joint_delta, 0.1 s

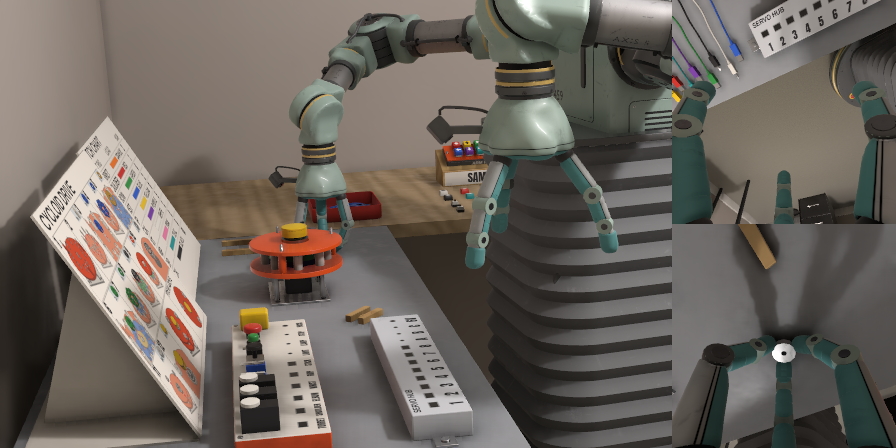R joints 89 53 -111 110 -122 83 12, 446 -288 15, 0 0 -100, -93 -37 0, 21, tips 0 -19 147, 16 9 147, -16 9 146. L joints 118 83 -106 103 -128 125 -113, 378 509 209, 0 0 -100, 0 -100 0, 142, tips 0 82 147, 71 -41 147, -71 -41 147. Torso joints 322. Base. Camera 780 1525 494, -19 -95 -23, -98 21 -6

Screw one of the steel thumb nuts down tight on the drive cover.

R500500500500500500500484t500509495i488492493m510494494 B500500500
